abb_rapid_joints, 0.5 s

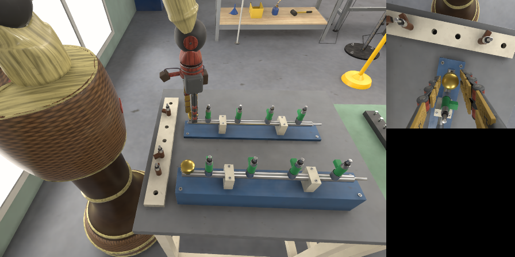R joints 18 14 45 104 0 16 -10, 439 -129 98, 0 0 -100, 14 99 0, 43. Torso joints 418. Base. Camera 286 -631 631, 19 62 -76, 95 -32 -2
MoveAbsJ [17.6,14.5,45.4,104.0,-0.3,16.1,-9.5], vmax, fine, tool0;
g_MoveTo 42.8;
Set_torso [418.3];
Set_base [0.0,0.0,0.0];

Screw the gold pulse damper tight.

MoveAbsJ [17.6,14.5,45.3,104.0,-0.5,16.3,-9.6], vmax, fine, tool0;
g_MoveTo 26.4;
Set_base [0.2,-0.1,0.0];
